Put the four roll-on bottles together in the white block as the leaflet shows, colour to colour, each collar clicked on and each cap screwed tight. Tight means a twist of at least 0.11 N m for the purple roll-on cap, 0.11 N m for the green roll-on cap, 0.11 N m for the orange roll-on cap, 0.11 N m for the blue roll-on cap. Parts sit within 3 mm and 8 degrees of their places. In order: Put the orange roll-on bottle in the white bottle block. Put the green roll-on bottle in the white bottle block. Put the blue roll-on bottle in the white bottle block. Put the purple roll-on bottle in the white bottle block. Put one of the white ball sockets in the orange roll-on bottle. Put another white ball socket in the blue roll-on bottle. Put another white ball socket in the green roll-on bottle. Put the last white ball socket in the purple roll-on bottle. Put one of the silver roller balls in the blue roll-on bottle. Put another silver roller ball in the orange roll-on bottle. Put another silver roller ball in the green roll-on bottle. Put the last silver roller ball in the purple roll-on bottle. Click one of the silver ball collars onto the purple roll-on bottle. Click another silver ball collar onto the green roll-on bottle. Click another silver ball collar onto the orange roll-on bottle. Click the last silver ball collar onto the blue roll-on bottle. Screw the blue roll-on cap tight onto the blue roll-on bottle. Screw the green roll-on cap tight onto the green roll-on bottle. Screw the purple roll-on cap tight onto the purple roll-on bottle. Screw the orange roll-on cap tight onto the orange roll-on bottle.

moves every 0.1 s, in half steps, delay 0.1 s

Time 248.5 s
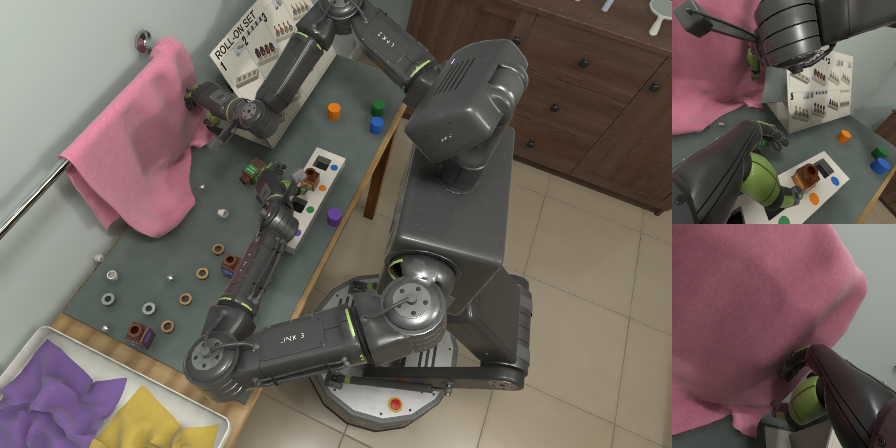C560 R430716446459585533433448553033t515523624i523571625m506571625r490541566l479539560e512657471 L487729410547564560579500438061t515491624i524415626m507415625r490460566l478461560e466691292

R545482495489498485500
R557478496484496481500
R565476496483494479500
R572478502483494477500
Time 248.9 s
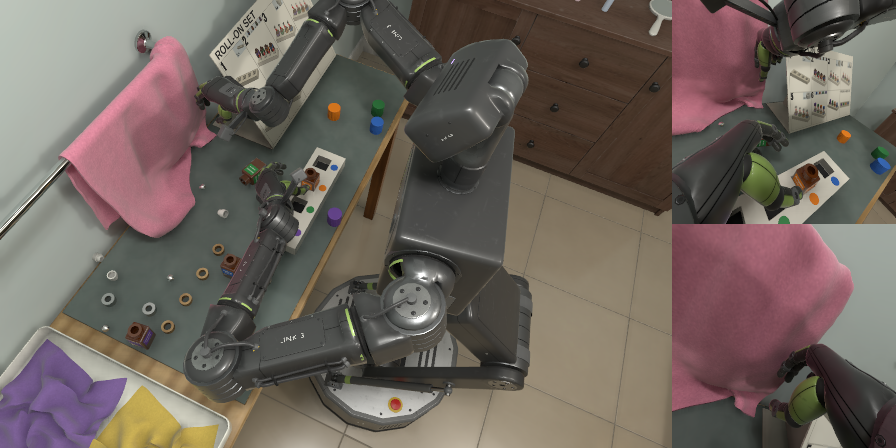C560 R439713445467591525428459555033t515523624i523571625m506571625r490541566l479539560e519653476 L487729410547564560579500438061t515491624i524415626m507415625r490460566l478461560e466691292

R576480511485494478500
R578486525487494480500
R578490535489496485500
R574490540491496487500
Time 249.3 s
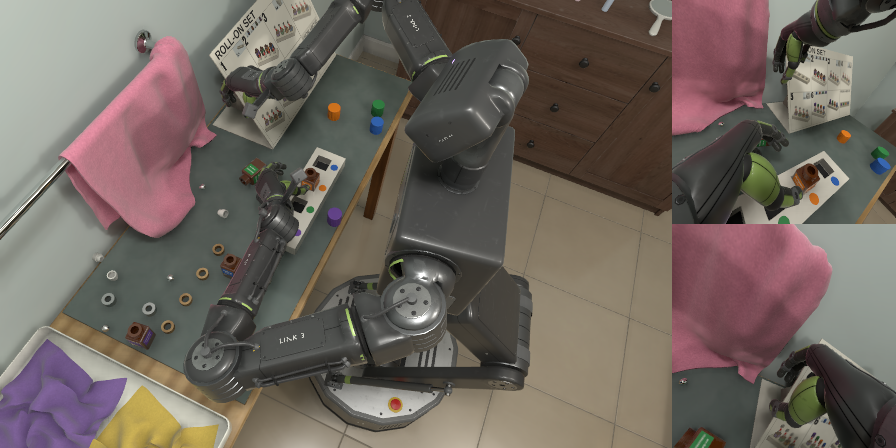C560 R456710447481597513420478556033t515523624i523571625m506571625r490541566l479539560e534651485 L487729410547564560579500438061t515491624i524415626m507415625r490460566l478461560e466691292

R574490542493494488500
R571490543493496488500
R569492543493498488500 L501498498
R566496546494502490500 L494500500
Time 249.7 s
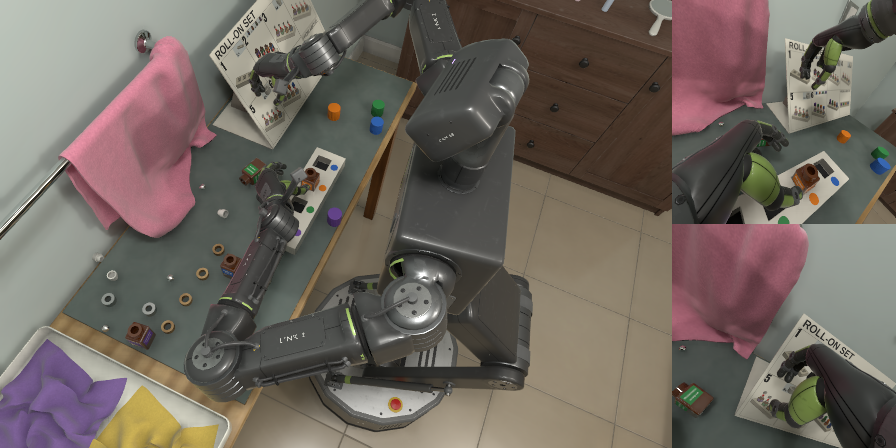C560 R472708457490599506417488554033t515523624i523571625m506571625r490541566l479539560e554656493 L487729410547564560579500438061t515491624i524415626m507415625r490460566l478461560e466691292

R565504552498504493500 L484504504
R564508556497506495500 L473508509
R562508557497508495500 L461512515
R560504555497508495500 L447514519
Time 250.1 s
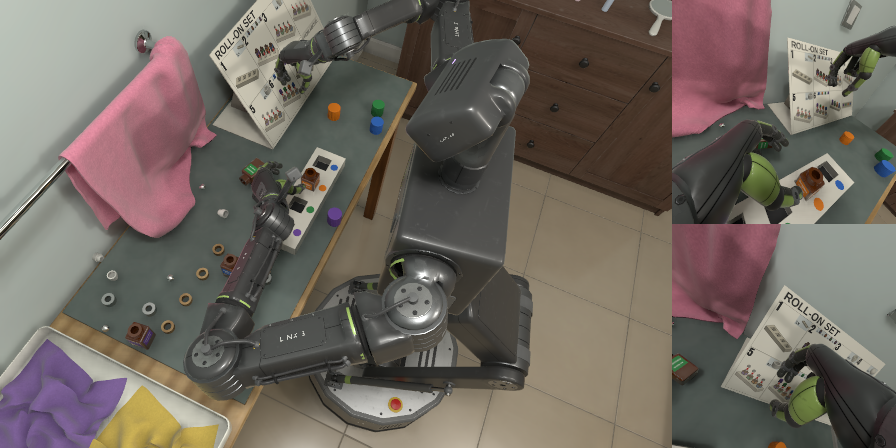C560 R486709468495600503417495556033t515523624i523571625m506571625r490541566l479539560e574666495 L483731412547564560579500438061t515491624i524415626m507415625r490460566l478461560e465690293

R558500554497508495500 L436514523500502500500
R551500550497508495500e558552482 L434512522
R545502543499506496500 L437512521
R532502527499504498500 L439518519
